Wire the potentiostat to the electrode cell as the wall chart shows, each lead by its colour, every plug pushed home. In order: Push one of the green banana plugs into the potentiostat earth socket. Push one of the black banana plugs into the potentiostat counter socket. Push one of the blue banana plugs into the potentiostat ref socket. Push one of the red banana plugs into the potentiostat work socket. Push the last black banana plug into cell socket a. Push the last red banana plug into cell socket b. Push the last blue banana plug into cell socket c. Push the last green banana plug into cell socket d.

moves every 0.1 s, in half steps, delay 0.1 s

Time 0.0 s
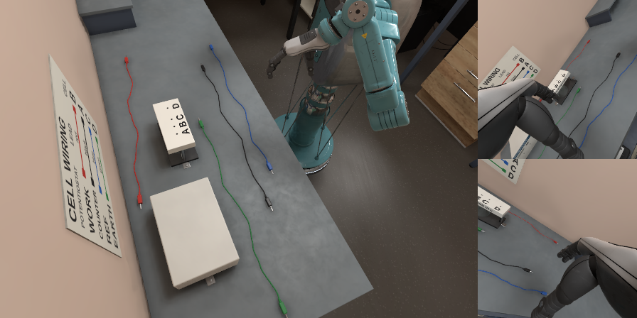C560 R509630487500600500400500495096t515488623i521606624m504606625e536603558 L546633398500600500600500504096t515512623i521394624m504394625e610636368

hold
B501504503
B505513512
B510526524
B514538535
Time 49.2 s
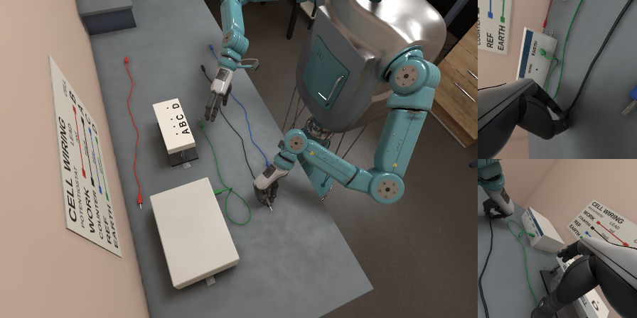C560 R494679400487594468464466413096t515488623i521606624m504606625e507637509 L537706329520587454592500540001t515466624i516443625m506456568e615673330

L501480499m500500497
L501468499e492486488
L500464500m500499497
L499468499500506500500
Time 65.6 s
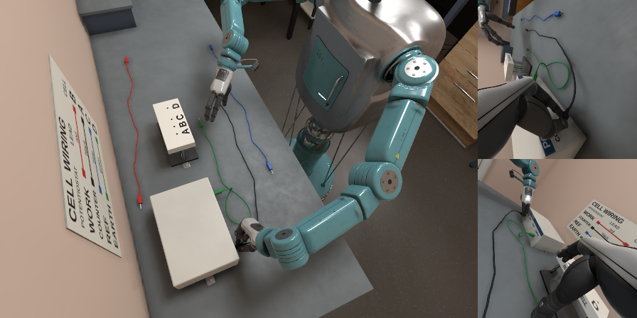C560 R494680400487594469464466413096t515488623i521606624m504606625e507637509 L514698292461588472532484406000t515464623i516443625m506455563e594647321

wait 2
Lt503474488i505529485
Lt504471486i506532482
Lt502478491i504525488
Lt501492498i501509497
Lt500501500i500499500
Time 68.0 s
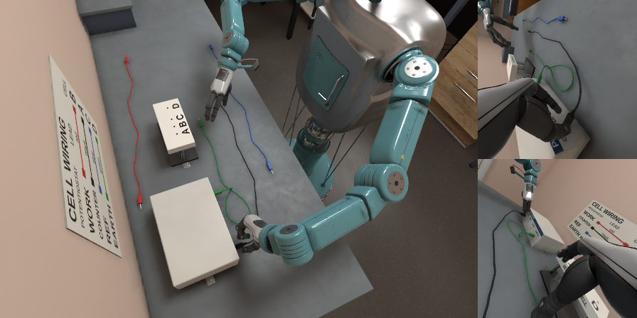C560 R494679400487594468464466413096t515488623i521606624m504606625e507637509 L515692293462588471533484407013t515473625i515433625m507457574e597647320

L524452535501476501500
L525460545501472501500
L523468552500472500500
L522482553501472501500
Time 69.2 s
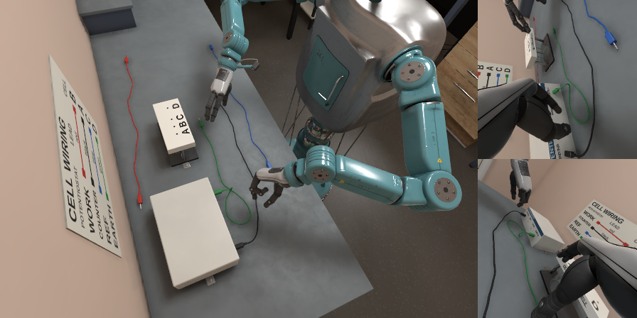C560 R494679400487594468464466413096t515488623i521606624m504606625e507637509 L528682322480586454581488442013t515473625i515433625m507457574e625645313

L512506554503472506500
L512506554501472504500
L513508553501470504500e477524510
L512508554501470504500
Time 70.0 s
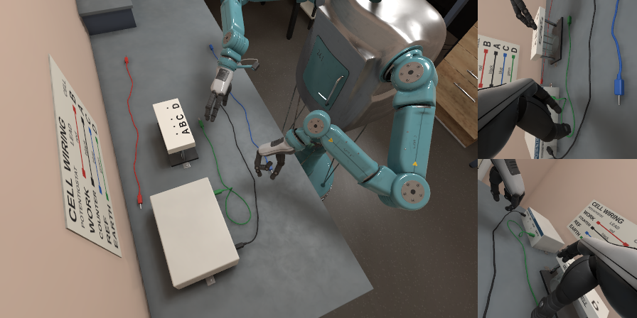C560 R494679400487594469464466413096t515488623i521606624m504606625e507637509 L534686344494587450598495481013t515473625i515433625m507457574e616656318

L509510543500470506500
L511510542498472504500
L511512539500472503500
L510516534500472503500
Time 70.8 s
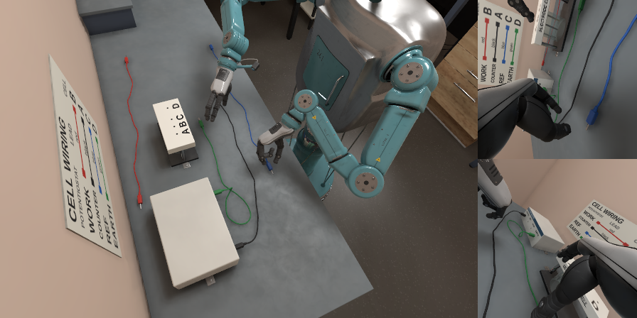C560 R494679400486594469464466413096t515488623i521606624m504606625e507637509 L538693360511587452598500522013t515473625i515433625m507457574e601671333

L505536512500482500500e450438478
L505532509501484499500e458448487
L504526507501488499500e469464496
L504522504501492499500
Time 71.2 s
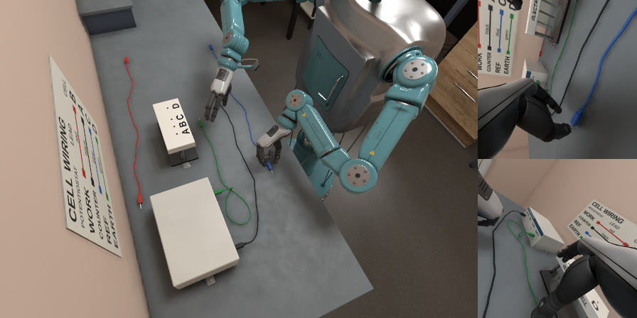C560 R494679400486594469464466413096t515488623i521606624m504606625e507637509 L539700362517587453594500534013t515473625i515433625m507457574e591661330

R500500500 L503520500
L501518499
L500516500e501500499
L500514500
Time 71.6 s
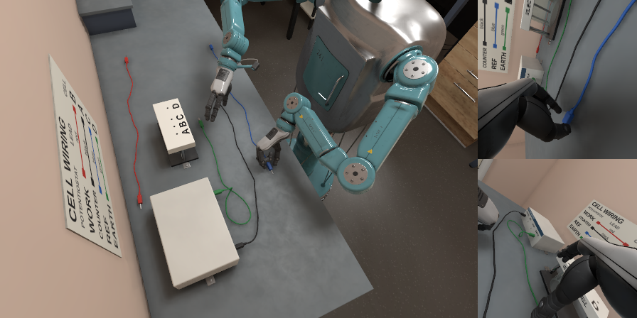C560 R494679400487594468464466413096t515488623i521606624m504606625e507637509 L540704363518587454593500536013t515473625i515433625m507457574e590660330

L499510499
L499506499
L500504500
L500502500
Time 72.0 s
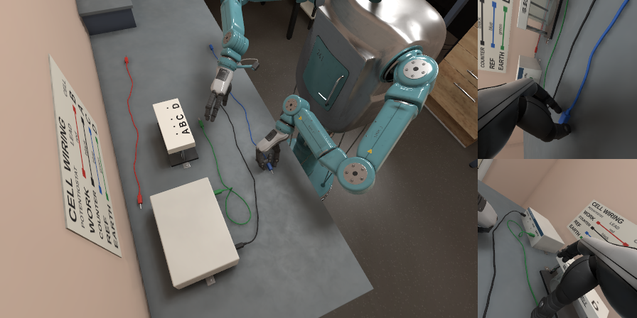C560 R494679400487594468464466413096t515488623i521606624m504606625e507637509 L540706362518587454593500536013t515473625i515433625m507457574e590660330

Lt501500500
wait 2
Lt501494500i500503501
hold
Li500504500
Lt500495500i501507500
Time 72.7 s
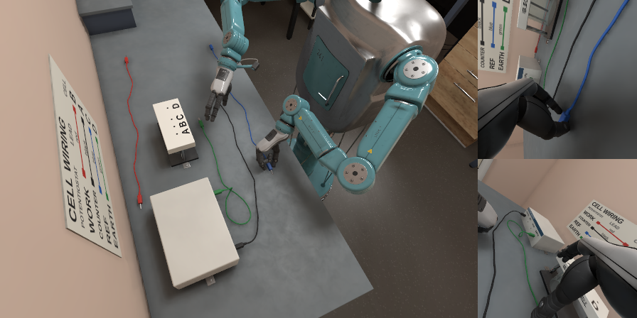C560 R494679400487594468464466413096t515488623i521606624m504606625e507637509 L540706362518587454593500536008t515468625i515435626m507457574e590660330

Lt500495500i501507500
Lt500495500i501507500
Lt500494499i501509499
L501496499t501493498i502510497
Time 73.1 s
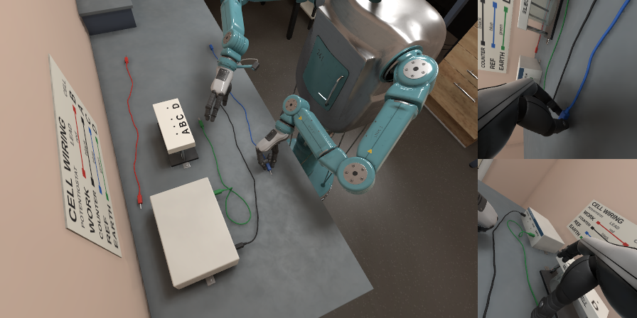C560 R494679400487594468464466413096t515488623i521606624m504606625e507637509 L539706362518587454593500536002t515465625i515439627m507457574e590660330

L501482499t502480492i504522491m500500498
L502466496t504470485i506531484m500500497
L502456496t503476490i504523490m500500497e489468488
L503458492500506500500t502484494i503516494m500500497e491452478
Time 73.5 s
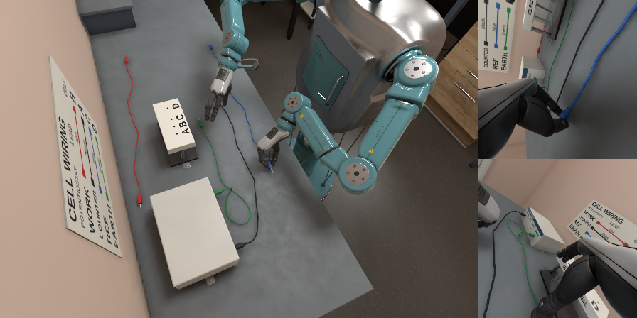C560 R494679400487594468464466413096t515488623i521606624m504606625e507637509 L540702362518587454593500536000t515463624i516442626m507456572e590659329

L503468486500516500500m500500497
L501476477500522500500m500500497
L497478467501526499500m500500497
L495480459501528499500
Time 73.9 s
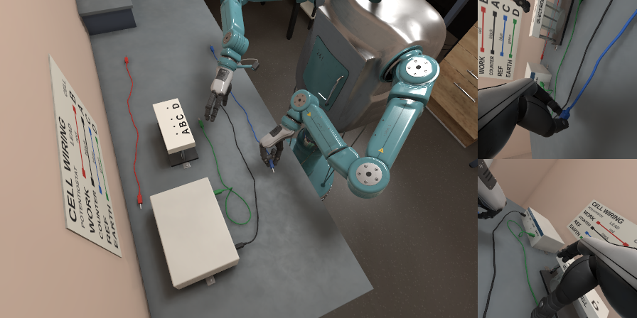C560 R494679400487594468464466413096t515488623i521606624m504606625e507637509 L540695358512587452597500525000t515464624i517442626m507456568e592650324

L492484453503530500500m500500497
L488484449503530500500t503480492i503520491m500500497
L486484443501530501500t503477491i503523490
L483488440501530501500t504474488i502526487m500499498
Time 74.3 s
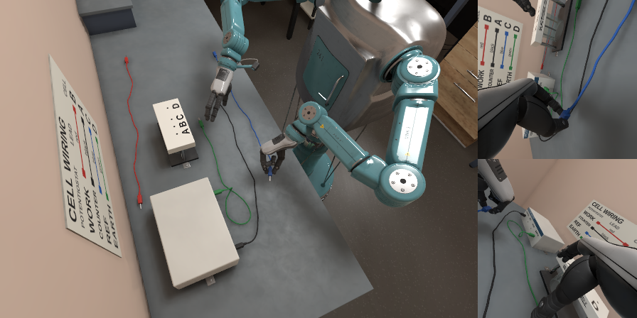C560 R494679400487594468464466413096t515488623i521606624m504606625e507637509 L538691348502588452600499503000t515463624i520442626m507456565e605642316

L483490437503530500500t505471487i501529485
L484490438503528500500t507468484i505532483
L484490441503528500500t508467483i506533482
L484494447503530500500
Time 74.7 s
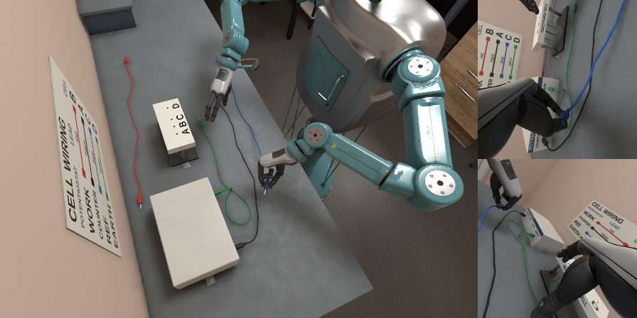C560 R494679400487594468464466413096t515488623i521606624m504606625e507637509 L534689335492588453598499482000t514463624i516442626m507455563e619636311

L484498450503530500500
L485500454501530501500
L486500461501530501500
L486500467500530500500
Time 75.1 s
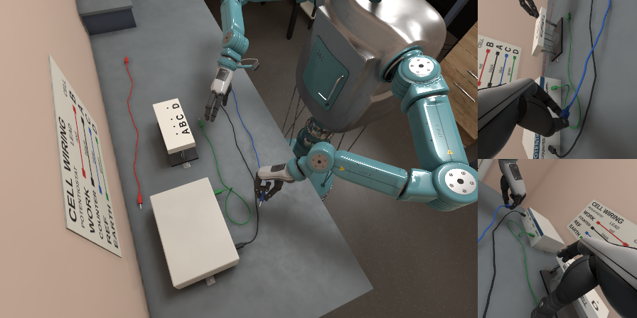C560 R494679400487594468464466413096t515488623i521606624m504606625e507637509 L530689325482589457592500461000t517463624i516442626m507455563e626632310

L487502468500530500500e501486499
L489506470500530500500t503468484
L490508471500528500500
L488512473500530500500t501471486i506530485
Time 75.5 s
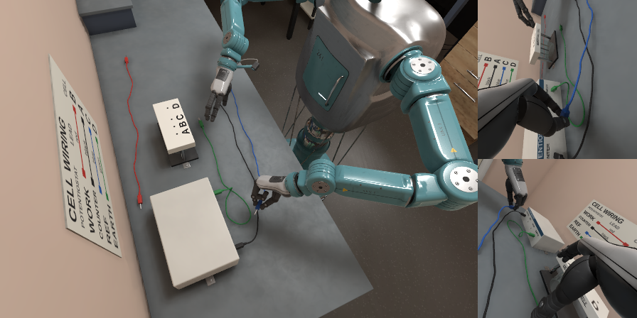C560 R494679400487594468464466413096t515488623i521606624m504606625e507637509 L527689319474589462582500442000t518463624i516442626m507455563e627629310

L487514474500530500500t501472487i506529486m500499499
L487516474500530500500t500477490i505524489
L486518475500530500500t500474488i505528487
L484516477499530501500t500477490i505525489
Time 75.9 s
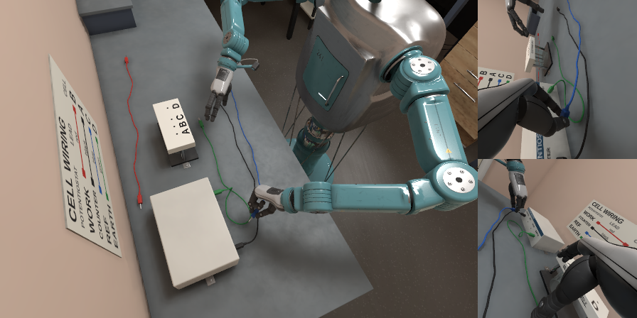C560 R494679400486594468464466413096t515488623i521606624m504606625e507637509 L524692313466589469568500426000t518463624i516442626m507454562e624630310

L482516481499530501500t500474488i505528486
L481514482500528500500t500475489i505527487
L481512485500526500500t499482493i504520492
L481510488500522500500t498485495i502517494
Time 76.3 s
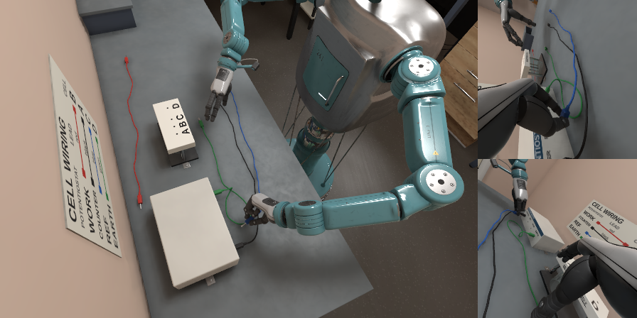C560 R494679400486594469464466413096t515488623i521606624m504606625e507637509 L520696310460589477551500414000t517463624i517441626m507454562e618634311

L479510489497518500500t499485495i501517493
L476510492497516500500t501485495
L475508493500514500500
L480506496500510500500t503483494i503516494
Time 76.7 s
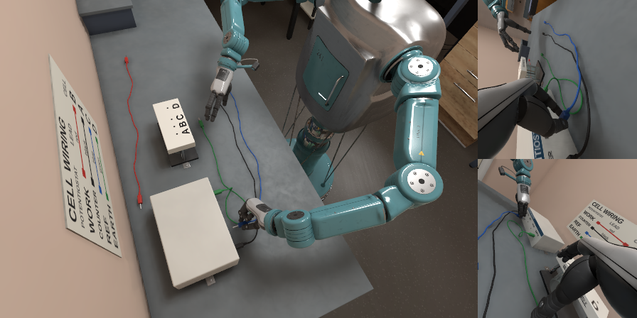C560 R494679400486594469464466413096t515488623i521606624m504606625e507637509 L516698308457589482539500408001t514464624i516442626m507454562e609638313

hold
hold
hold
hold
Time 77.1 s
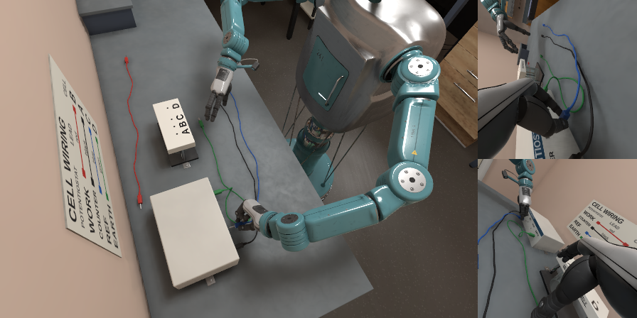C560 R494679400487594468464466413096t515488623i521606624m504606625e507637509 L514698307457589483536500407001t515464624i516442626m507454562e605639315

L497500500500496500500
L493498501500490503500
L493498501498488504500
L493500501498490504500
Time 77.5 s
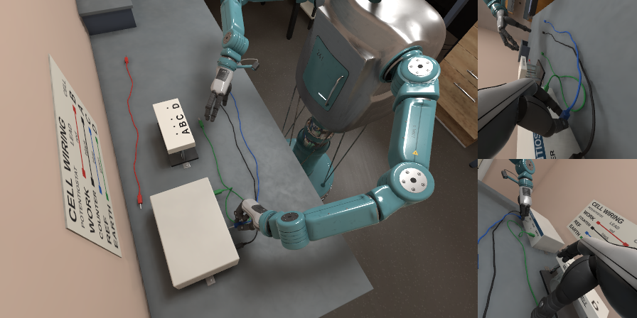C560 R494679400487594468464466413096t515488623i521606624m504606625e507637509 L513698307457588481540500409001t515464624i516442626m507454562e606639314

L494500500500494503500e501492499
hold
hold
hold
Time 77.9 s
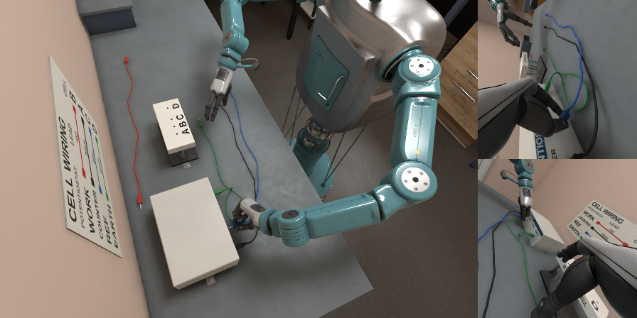C560 R494679400487594468464466413096t515488623i521606624m504606625e507637509 L512698307456587479544500410001t515464624i516442626m507454562e606638314

L500502500
L499502499t504483494
L499502499
L499500499
L496500498
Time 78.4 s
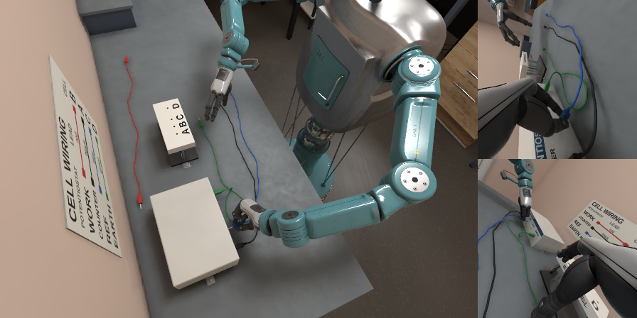C560 R494679400487594468464466413096t515488623i521606624m504606625e507637509 L512698307456587479544500410001t516464624i516442626m507454562e606638314

hold
L496500498
L496500498
hold
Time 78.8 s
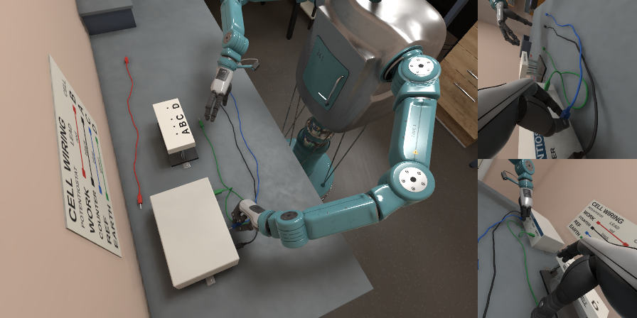C560 R494679400487594468464466413096t515488623i521606624m504606625e507637509 L511698307456587479544500410001t516464624i516442626m507454562e605638314

Lt501481493i502517493
Lt501478491i503521491
Lt502475489i505524489
Lt503470486i506528486
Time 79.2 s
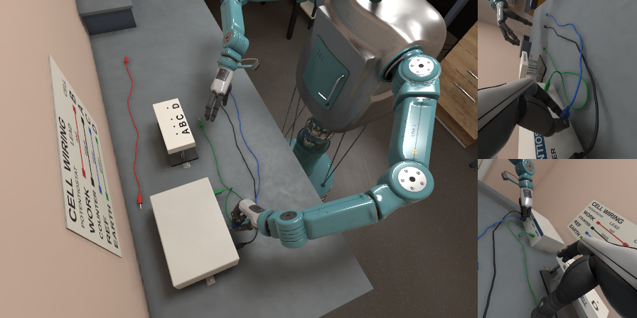C560 R494679400486594468464466413096t515488623i521606624m504606625e507637509 L511698307456587479544500410001t517464624i516442626m507454562e605638315

L501500499t503468484i507531484
L504500499t503467483i507533482
Lt502470486i506530485
L504500502t501477490i504524490
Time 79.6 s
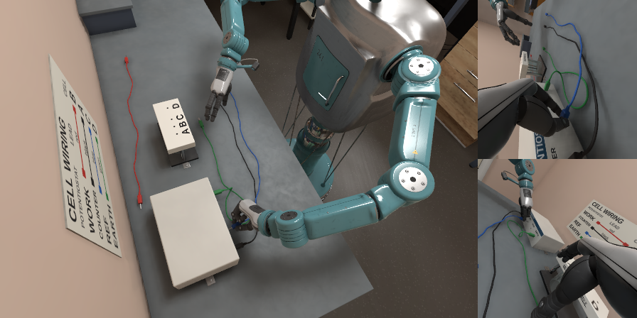C560 R494679400487594468464466413096t515488623i521606624m504606625e507637509 L511698307456587479544500410000t517463624i516442626m507454562e606638314

L503500503t500484494i503516494m500500499
L501498504
Lt501485494m500501500
hold
